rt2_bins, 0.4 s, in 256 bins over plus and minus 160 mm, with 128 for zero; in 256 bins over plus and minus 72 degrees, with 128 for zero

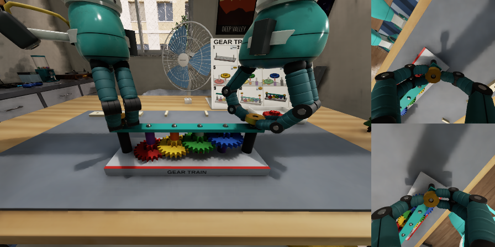R 376 -116 79, 1 -3 -100, -81 -59 1, 19, tips 0 -23 130, 12 12 131, -12 12 131. L 379 110 79, -2 2 -100, 81 59 -1, 19, tips 0 21 130, 12 -16 131, -12 -15 131. Base. Head 0 26. Camera 191 0 170, 90 0 -44, 0 -100 0

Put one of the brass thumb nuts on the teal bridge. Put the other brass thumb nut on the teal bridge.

0 127 130 127 130 126 40 247 128 128 128 128 128 128 128 128 128 128 128 127 126 129 40 246 128 128 128 128 128 128 128 128 128 128 128 128 128 128
